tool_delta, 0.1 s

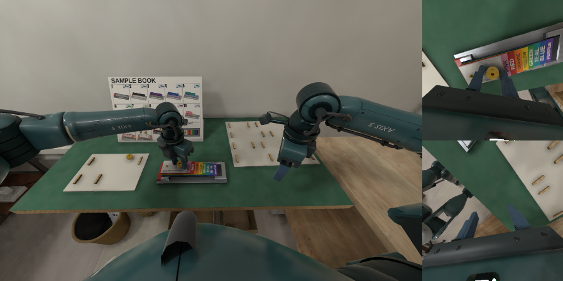R 204 342 251, 0 100 0, 46 0 89, 66. L -116 422 324, 0 100 0, 88 0 -47, 35. Base. Camera 1369, 0 68 73, 100 0 0

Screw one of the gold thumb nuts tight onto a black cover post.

R500500499500500500500 L500500499500500451500 B500500500
